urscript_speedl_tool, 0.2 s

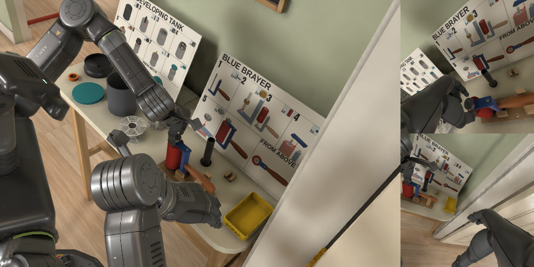R 46 579 326, 0 100 0, 90 0 44, 96, tips 15 -12 123, 21 106 124, 4 106 125, -13 107 122, -28 104 102. L 41 738 687, 1 100 -1, -47 0 -88, 21, tips 15 -22 124, 15 -72 125, 6 -43 74, -10 -40 66, -22 -39 59. Base. Camera 887, 11 72 69, 99 -15 0

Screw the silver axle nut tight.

speedl(in_tool([0.000, 0.000, 0.000, 0.00, 0.00, 0.00]), a=5) # right
rq_move(0) # right
set_thumb([0.000, 0.000, 0.000]) # right
set_index([0.000, 0.000, 0.000]) # right
set_middle([0.000, 0.000, 0.000]) # right
set_ring([0.000, 0.000, 0.000]) # right
set_little([0.000, 0.000, 0.000]) # right
speedl(in_tool([-0.002, 0.002, 0.003, 0.00, -0.02, -2.05]), a=5) # left
rq_move(215) # left
set_thumb([-0.004, -0.021, 0.000]) # left
set_index([0.001, 0.012, 0.000]) # left
set_middle([0.000, 0.000, 0.000]) # left
set_ring([0.000, 0.000, 0.000]) # left
set_little([0.000, 0.000, 0.000]) # left
set_base([0.000, 0.000, 0.00])
